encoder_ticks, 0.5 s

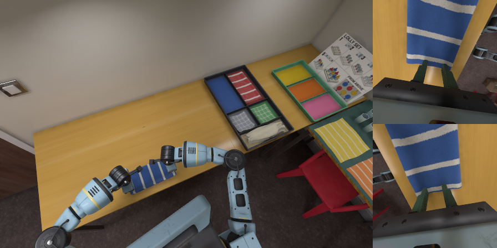R joints 130 29 -98 94 -84 85 -25, 542 -122 856, 0 0 -100, 100 0 0, 35. L joints 137 27 -106 96 -78 79 -24, 532 111 859, 0 0 -100, -100 0 0, 36. Torso joints 318. Base. Camera 251 -48 1943, 41 -22 -89, -41 -91 4
3531,2374,934,3117,1094,3017,1760,35,3608,2351,837,3135,1158,2948,1773,36,318,0,0,2048

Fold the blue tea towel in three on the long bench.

3533,2395,936,3162,1096,3020,1784,36,3612,2366,836,3180,1151,2943,1803,39,318,0,0,2048
